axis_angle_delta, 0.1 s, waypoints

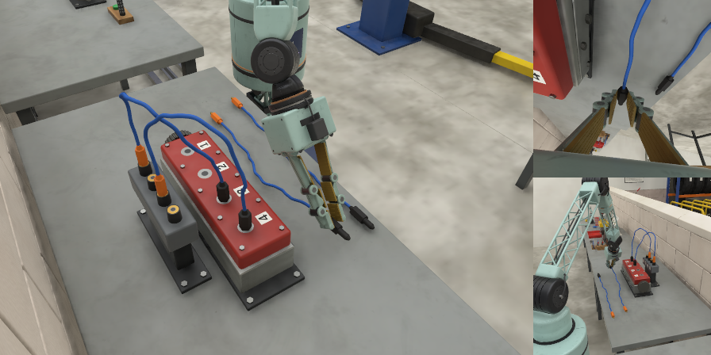R 881 -406 93, 59 3 -80, -16 99 -7, 24. Camera 1327 -846 798, -61 38 -70, 53 85 0

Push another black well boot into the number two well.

position: -1.0 -0.2 0.9; rotation: -0.41 0.47 0.78 3.9; gripper: 0.0
